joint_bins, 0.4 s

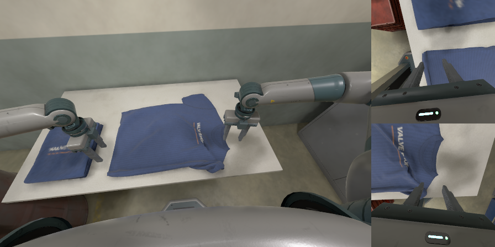R joints 84 54 -108 127 -102 76 -95, 432 -262 967, -8 -1 -100, -17 -99 2, 62. L joints 79 68 -101 128 78 -78 -26, 408 353 969, -9 0 -100, 100 5 -9, 62. Torso joints 846. Base. Head -5 55. Camera 121 -6 1560, 57 -5 -82, -9 -100 0

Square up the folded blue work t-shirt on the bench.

129 130 128 134 126 129 132 123 128 131 128 134 126 128 131 123 128 179 128 128 128 128
